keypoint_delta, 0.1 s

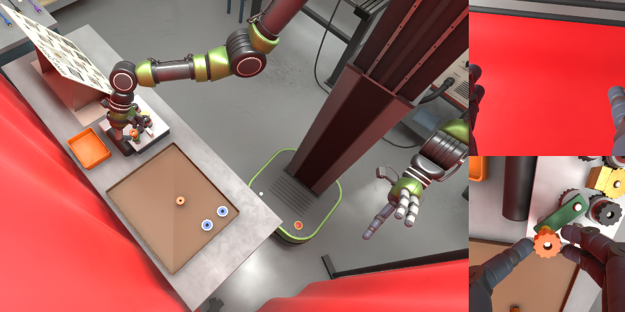R -288 889 504, 4 100 7, 49 -8 87, 28, tips 0 -23 145, 12 22 146, -12 23 147. L 384 642 141, -66 -7 -74, -5 100 -5, 126, tips 0 75 145, 12 -74 147, -12 -74 147. Base. Camera 1857, 6 90 43, 100 -7 0

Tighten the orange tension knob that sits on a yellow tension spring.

R506500499518500489460500510t500499501i500500500m500501500 L500500500500500500500500500i500500500m500500500 B500500500
